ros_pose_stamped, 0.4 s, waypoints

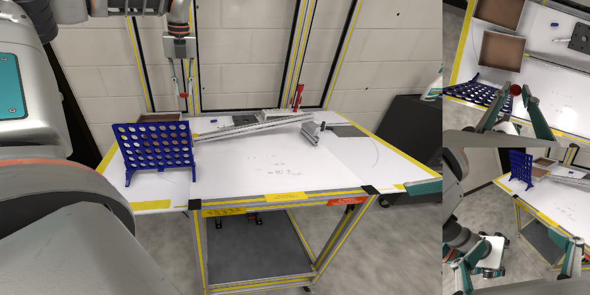R 435 -83 1157, -13 74 -66, 97 24 8, 144. L 543 587 1229, 10 17 -98, 78 -63 -3, 30. Camera 113 56 1410, 65 53 -55, 63 -78 0
right_pose: {position: {x: 0.4351, y: -0.0825, z: 1.1574}, orientation: {x: -0.550, y: -0.728, z: -0.280, w: 0.299}}
right_gripper: {position: 0.1439}
left_pose: {position: {x: 0.5426, y: 0.5874, z: 1.2288}, orientation: {x: -0.899, y: -0.427, z: -0.081, w: 0.057}}
left_gripper: {position: 0.0302}

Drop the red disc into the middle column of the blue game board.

right_pose: {position: {x: 0.4353, y: -0.0828, z: 1.1573}, orientation: {x: -0.550, y: -0.728, z: -0.280, w: 0.299}}
left_pose: {position: {x: 0.4609, y: 0.6016, z: 1.2403}, orientation: {x: -0.906, y: -0.397, z: 0.137, w: -0.047}}
left_gripper: {position: 0.0187}
